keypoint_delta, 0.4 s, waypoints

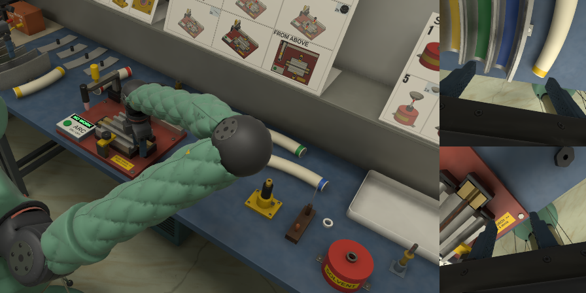R -187 878 919, -2 100 -1, 48 0 -88, 52. L -787 825 1376, 0 100 0, 80 0 -61, 110. Camera 992, 6 68 73, 100 -8 0

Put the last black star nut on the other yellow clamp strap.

R553526465478500480526501522 L500500500500500500500500500
